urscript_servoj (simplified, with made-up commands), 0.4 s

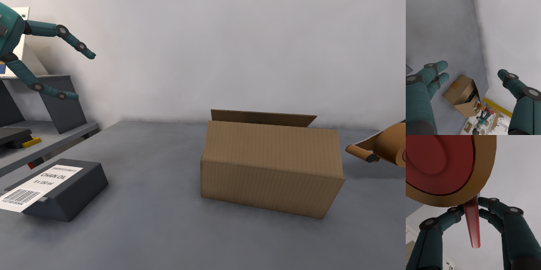R joints 34 91 -73 90 -74 -50 135, 527 -573 958, 100 -5 2, 1 59 80, 16, tips 0 -19 145, 12 14 146, -12 14 146. L joints 58 90 -50 112 -91 32 6, 547 280 1058, 67 -45 -59, 49 -33 80, 86, tips 0 52 146, 12 -51 147, -12 -51 146. Torso joints 484. Base. Head 0 26. Camera 200 -1 1072, 90 0 -44, 0 -100 0
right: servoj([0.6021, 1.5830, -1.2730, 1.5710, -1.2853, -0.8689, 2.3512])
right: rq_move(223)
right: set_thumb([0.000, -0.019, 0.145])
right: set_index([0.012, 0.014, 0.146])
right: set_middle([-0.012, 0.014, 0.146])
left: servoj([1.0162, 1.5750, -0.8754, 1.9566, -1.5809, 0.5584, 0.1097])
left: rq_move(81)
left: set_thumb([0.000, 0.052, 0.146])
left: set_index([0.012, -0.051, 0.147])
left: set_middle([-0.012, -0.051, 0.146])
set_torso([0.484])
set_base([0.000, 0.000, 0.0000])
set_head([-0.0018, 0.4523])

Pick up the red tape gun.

right: servoj([0.6032, 1.5837, -1.2723, 1.5727, -1.2822, -0.8655, 2.3527])
right: rq_move(252)
right: set_thumb([0.000, 0.003, 0.135])
right: set_index([0.012, -0.003, 0.138])
right: set_middle([-0.012, -0.002, 0.139])
left: servoj([1.0148, 1.5736, -0.8760, 1.9541, -1.5783, 0.5572, 0.1058])
left: rq_move(80)
left: set_index([0.012, -0.051, 0.146])
set_base([0.009, 0.067, -0.0730])
